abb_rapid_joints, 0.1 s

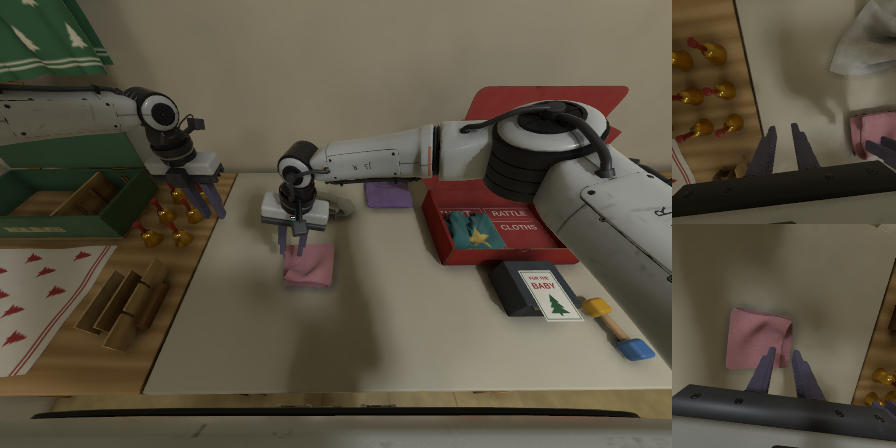R joints 92 -2 -108 73 -79 61 -107, 462 111 76, 1 21 -98, 1 98 21, 31. L joints 107 43 -124 79 107 -72 29, 542 314 124, 0 1 -100, -1 -100 -1, 28. Torso joints 344. Base. Head 0 50. Camera 147 0 549, 64 0 -77, 0 -100 0
T_ROB_R: MoveAbsJ [92.1,-1.6,-108.3,73.4,-78.9,61.3,-107.1], vmax, fine, tool0;
T_ROB_R: g_MoveTo 31.1;
T_ROB_L: MoveAbsJ [107.4,42.5,-123.6,78.7,107.1,-71.9,29.2], vmax, fine, tool0;
T_ROB_L: g_MoveTo 27.6;
Set_torso [344.1];
Set_base [0.0,0.0,0.0];
Set_head [-0.1,49.9];

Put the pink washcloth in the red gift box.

T_ROB_R: MoveAbsJ [92.5,6.0,-107.8,81.0,-79.9,58.0,-107.5], vmax, fine, tool0;
T_ROB_R: g_MoveTo 36.2;
Set_base [-0.1,0.0,0.0];
Set_head [-0.1,49.8];
